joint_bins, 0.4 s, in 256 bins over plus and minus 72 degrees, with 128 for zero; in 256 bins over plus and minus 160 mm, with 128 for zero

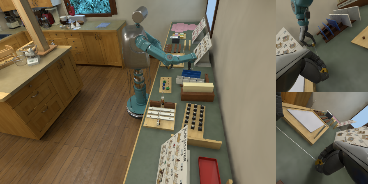R joints 59 33 -55 57 90 -65 -62, 569 -229 899, 0 0 -100, 34 94 -1, 17, tips 16 30 125, 22 63 126, 4 62 125. L joints 54 -9 -90 91 13 -90 78, 350 -162 900, 0 0 -100, -95 30 0, 16, tips 15 -31 124, 21 -61 126, 4 -63 125. Torso joints 372. Base. Camera -107 -1742 1893, 3 77 -63, 99 -12 -9

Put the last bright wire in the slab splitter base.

129 129 128 130 128 127 130 6 127 126 129 128 129 128 128 128 128 129 128 129 130 129 126 127 3 128 128 128 128 128 128 128 128 128 128 128 128 128
